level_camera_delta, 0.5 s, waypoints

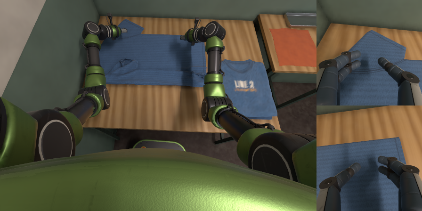R 188 662 667, 4 79 61, 100 0 -6, 36, tips 0 -27 146, 12 26 147, -12 26 147. L -240 662 741, 5 61 79, 100 0 -5, 35, tips 0 27 146, 12 -26 146, -12 -25 147. Base. Camera 730, 0 94 35, 100 0 0

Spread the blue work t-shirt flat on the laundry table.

R501505506499500500501t500500500i500500500m500500501 L501506505499500500501t500500499i500500500m500500500 B575503440
